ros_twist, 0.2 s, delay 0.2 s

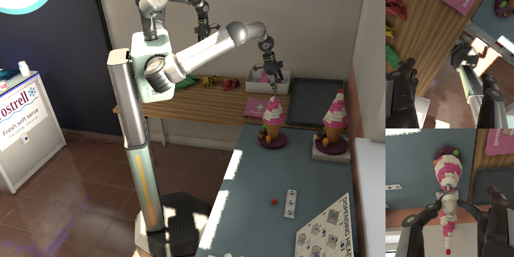R 646 -44 1127, 21 -10 -97, 45 89 1, 25, tips 0 -23 144, 23 78 145, 0 20 146, -23 88 141. L 348 322 1243, 0 0 -100, 0 -100 0, 126, tips 0 76 145, 23 -74 147, 0 -74 147, -23 -74 147. Base. Camera 98 -1479 1902, 6 83 -55, 99 -13 -10

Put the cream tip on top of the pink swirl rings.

right_twist: {linear: {x: -0.001, y: -0.002, z: -0.002}, angular: {x: 0.00, y: 0.00, z: 0.00}}
right_gripper: {position: 0.011}
right_thumb: {thumb_x: 0.000, thumb_y: 0.000, thumb_z: 0.000}
right_index: {index_x: 0.000, index_y: 0.000, index_z: 0.000}
right_middle: {middle_x: 0.000, middle_y: 0.000, middle_z: 0.000}
right_ring: {ring_x: 0.000, ring_y: 0.000, ring_z: 0.000}
left_twist: {linear: {x: 0.000, y: 0.000, z: 0.000}, angular: {x: 0.00, y: 0.00, z: 0.00}}
left_gripper: {position: 0.126}
left_thumb: {thumb_x: 0.000, thumb_y: 0.000, thumb_z: 0.000}
left_index: {index_x: 0.000, index_y: 0.000, index_z: 0.000}
left_middle: {middle_x: 0.000, middle_y: 0.000, middle_z: 0.000}
left_ring: {ring_x: 0.000, ring_y: 0.000, ring_z: 0.000}
cmd_vel: {linear: {x: 0.000, y: 0.000}, angular: {z: 0.00}}
